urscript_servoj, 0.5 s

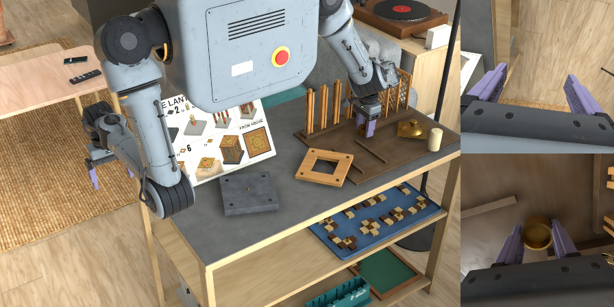R joints -4 30 41 52 -53 -58 98, 251 -644 851, 0 0 -100, 100 -7 0, 45. L joints -27 -2 6 126 4 -100 -10, 275 280 1009, 0 0 -100, 0 100 0, 94. Torso joints 662. Base. Camera -991 533 1966, 72 -36 -59, -48 -87 -5
servoj([-0.0769, 0.5222, 0.7201, 0.8999, -0.9188, -1.0055, 1.7085]) # right
rq_move(132) # right
servoj([-0.4641, -0.0378, 0.1001, 2.2064, 0.0656, -1.7413, -0.1711]) # left
rq_move(0) # left
set_torso([0.662])
set_base([0.000, 0.000, 0.0000])

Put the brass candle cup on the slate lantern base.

servoj([-0.1705, 0.4212, 0.8817, 1.2412, -1.3174, -1.1581, 1.9415]) # right
rq_move(147) # right
servoj([-0.4639, -0.0375, 0.0994, 2.2077, 0.0656, -1.7428, -0.1704]) # left
set_base([0.000, 0.000, 0.0004])
